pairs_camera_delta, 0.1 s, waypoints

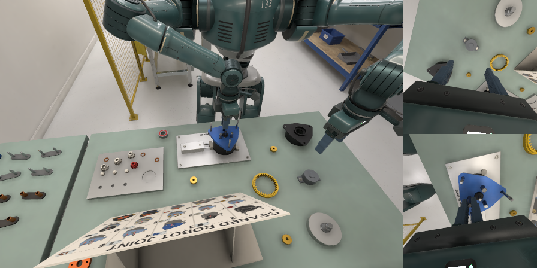R 87 -37 681, 1 66 75, 17 74 -65, 8. L 369 26 524, 2 64 76, -88 37 -29, 73. Base. Camera 605, -1 -65 -76

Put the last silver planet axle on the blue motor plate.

R: position x=-2 y=+5 z=+6 rotation rx=+0.2 ry=-0.6 rz=-0.6 grip=-8 | L: position x=+0 y=+0 z=+0 rotation rx=+0.0 ry=+0.2 rz=+0.5 | base forward=-1 left=+0 turn_left=+0.0
